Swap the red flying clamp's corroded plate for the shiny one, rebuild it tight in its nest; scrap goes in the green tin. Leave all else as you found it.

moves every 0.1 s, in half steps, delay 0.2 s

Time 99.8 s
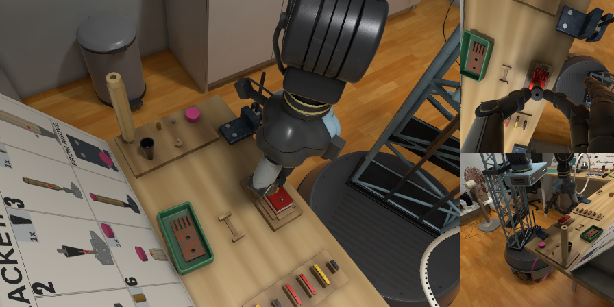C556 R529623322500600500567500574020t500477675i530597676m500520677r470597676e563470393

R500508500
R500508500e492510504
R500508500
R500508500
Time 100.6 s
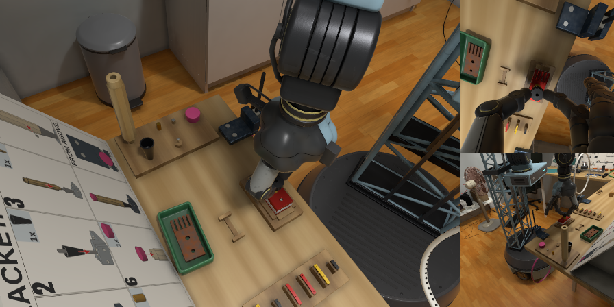C556 R529626322500600500572500570020t500477675i530597676m500520677r470597676e561471392

R502500498500570500500
R500500498500586500500
R500500498500592500500e514474453
R500500498500594502500
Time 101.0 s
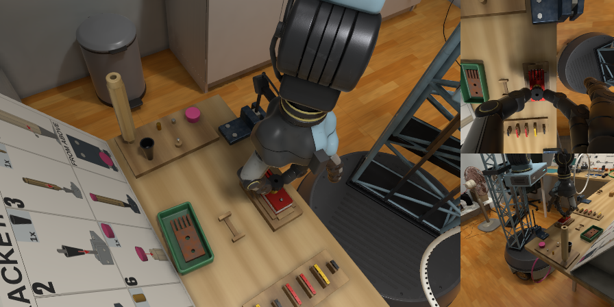C556 R529626322500600500597500526020t500477675i530597676m500520677r470597676e564466384

R500500500500596502500
R500500498500598500500
R500500498500598500500e512484455
R500500500500600500500
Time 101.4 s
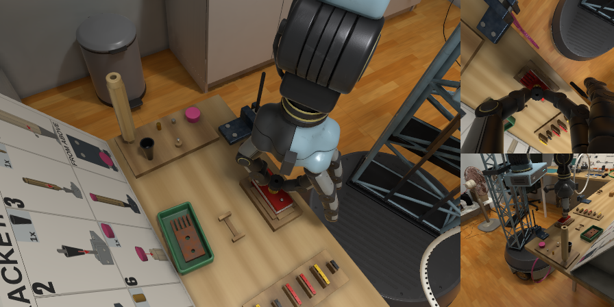C556 R529626321500600500589500455020t500477675i530597676m500520677r470597676e568461373

R500500498500602500500
R500500498500604500500
R500500498500604500500
R500500500500606500500
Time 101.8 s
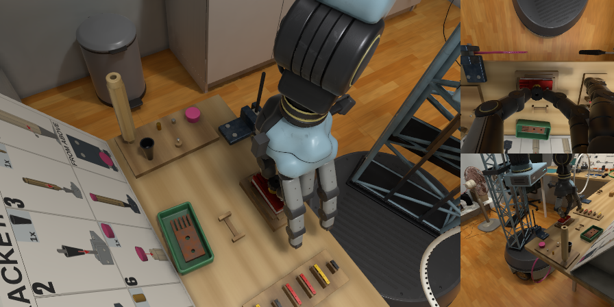C556 R529626321499600500541500409020t500477675i530597676m500520677r470597676e570458366

R500500500500606500500
R500502498500606500500
R500500498500606500500
R500500500502606500500
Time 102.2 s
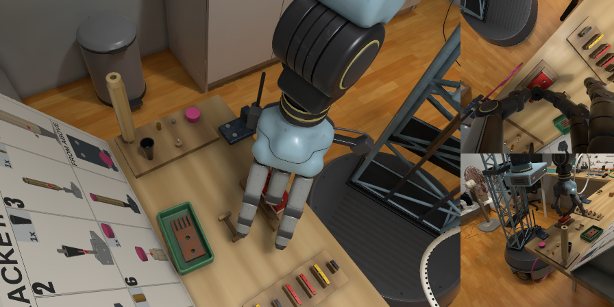C556 R529626321500600500453500412020t500477675i530597676m500520677r470597676e574455352

R500500500500606500500
R500500500500608500500e513498463
R500500500500608500500
R500502500500606500500
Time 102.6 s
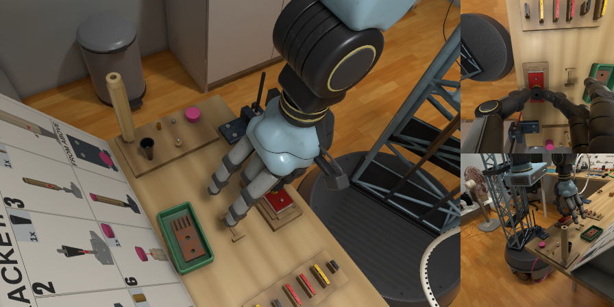C556 R528626321500600500403500475020t500477675i530597676m500520677r470597676e577454343

R500500500500606500500
R500500500500606500500
R500502500502606500500
R502502502502606500500
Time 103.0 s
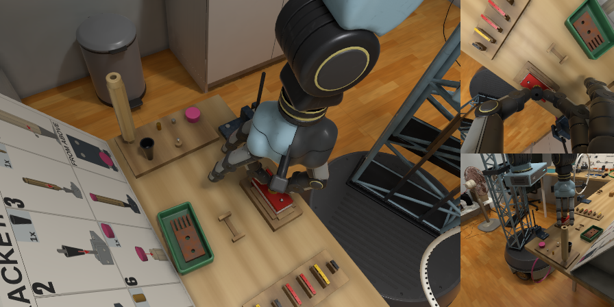C556 R528626321500600500415500553020t500477675i530597676m500520677r470597676e580454334

R500500500500606502500
R500500500500606502500
R500502500500606500500e512506457
R502502500502606500500
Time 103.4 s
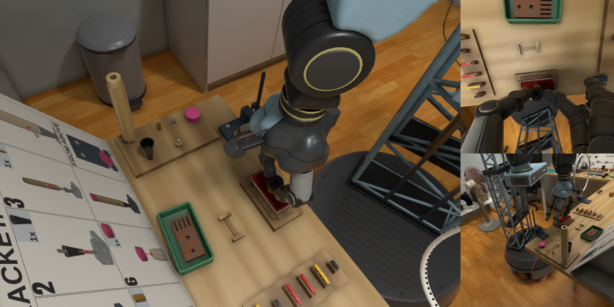C556 R528626322500600500481500598020t500477675i530597676m500520677r470597676e583455324

R502500500502606500500
R500500500500606502500
R500502500500606502500e512512457
R500500500500604500500
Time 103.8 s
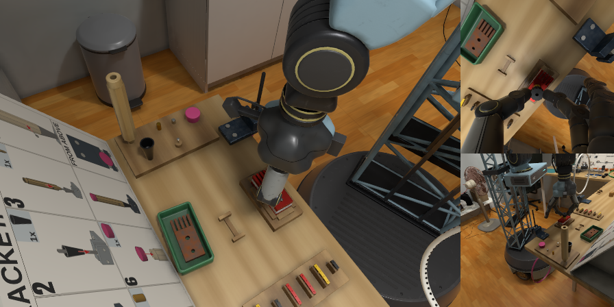C556 R529626322500600500559500581020t500477675i530597676m500520677r470597676e587457313

R500500500500596500500
R502502500500574500500
R502500500502552500500
R500500500502532500500
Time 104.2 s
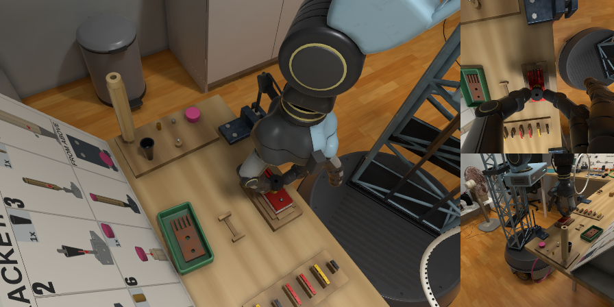C556 R529626322500600500596500529020t500477675i530597676m500520677r470597676e589459306

R500500500500516500500
R500500500500506500500
hold
hold
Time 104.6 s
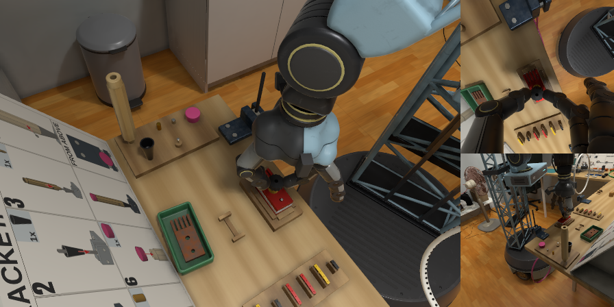C556 R529626322500600500600500508020t500477675i530597676m500520677r470597676e590461301

hold
Rt500506498i500499500m500492497
R500500500500496500500t500502499m500498499
R500500500500490500500t500499500i500501500m500501500
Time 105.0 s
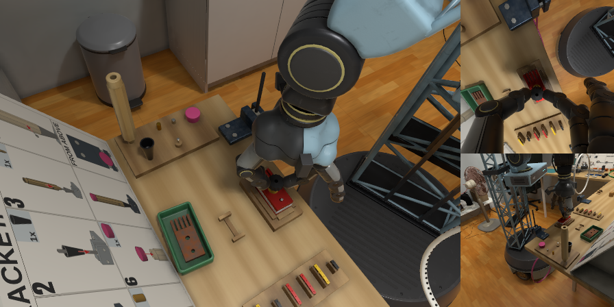C556 R529626322500600501600500508020t500477675i530596676m500520677r470597676e590461301

R500500500500482500500i500501500
R500500500500466500500t500499500
R500500502500448500500t500499500m500501500
R500500502500426500500t500497500m500503500
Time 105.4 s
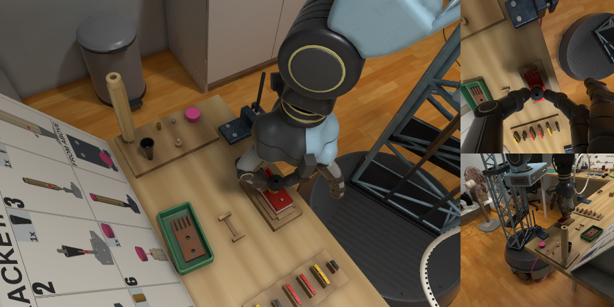C556 R529626322500600501598500519023t500475675i530597676m500521677r470597676e590460302

R500500500500408500500t500496500m500503500
R500500500500398500500
R500500502500396498500t500499500i500512493m500502500r500512493
R498500502500394498500t500499500i500516490m500502500r500517490e480488557
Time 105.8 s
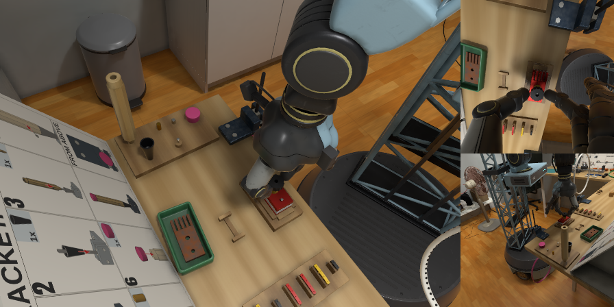C556 R529626322500600501563500578029t500472675i530597676m500524677r470597676e587457312

R498500500498394498500i500516490m500502501r500516490
R500500500498394500500t500499501i500516489r500515489
R500500500500394500500i500512491r500512491
R500498500500394500500i500508493r500509493
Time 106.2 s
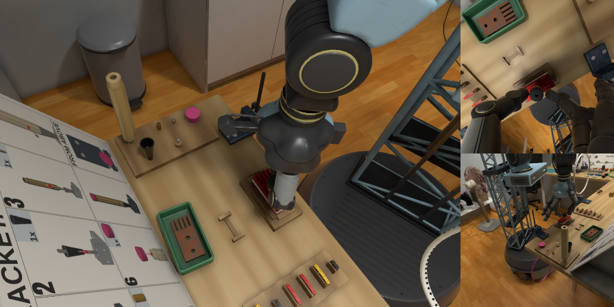C556 R528626322500600500497500600032t500471675i530613666m500526678r470613666e584455321

R498500500500394498500i500504496r500504496
R500500500500394498500
R500500498500394498500
R500500498498394500500i500501499
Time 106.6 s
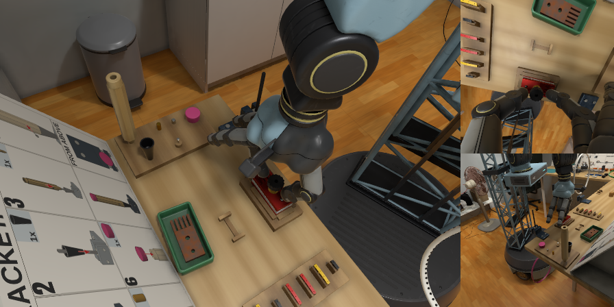C556 R528626322500600501425499566033t500470676i530623658m500527678r470623658e581454330

R500500500498396500500
R500500500500396498500r500501500
R500500498500394498500e482504549
R500500498500394500500
